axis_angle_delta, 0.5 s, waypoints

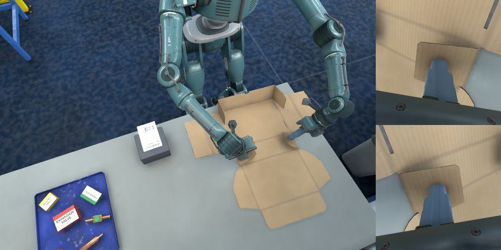R 612 -131 52, 2 50 -87, 4 87 50, 0. L 620 73 52, 2 -50 -86, 8 86 -50, 0. Base. Camera 781 -430 876, -39 13 -91, 33 94 -1

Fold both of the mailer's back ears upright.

right position: 0.0 1.8 -2.5; rotation: 0.60 -0.68 -0.42 0.1
left position: -0.1 -1.7 -2.4; rotation: -0.06 -1.00 0.00 1.8
base: 0.0 0.0 0.0
